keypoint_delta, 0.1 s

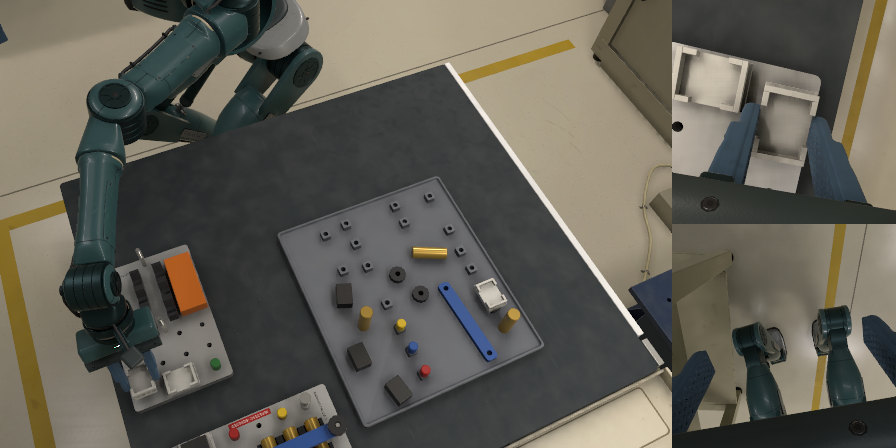R -601 806 889, 0 100 0, -63 0 77, 110. L -272 992 291, 15 93 -33, -91 0 -40, 36. Base. Camera 1034, 4 86 51, 100 -4 0

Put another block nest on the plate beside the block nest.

R500500500 L499500500533501515468501485 B500500500
